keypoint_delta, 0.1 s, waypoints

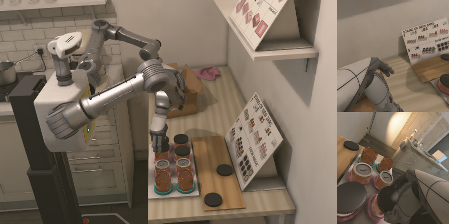R -88 994 1398, -1 100 0, -35 0 -94, 65, tips 12 12 134, 27 93 135, 7 92 135, -11 46 60. L -28 874 1752, 4 94 -34, -99 0 -12, 93, tips 10 4 134, 26 -106 136, 7 -106 135, -11 -44 71. Base. Camera 1101, -3 50 86, 100 5 0

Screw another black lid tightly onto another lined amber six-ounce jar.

R500524499494501487504500515t504538492i498479498m500482497r500499501 L500500500496500499505500500t500500500i499501500m499499500r500500500 B500500500
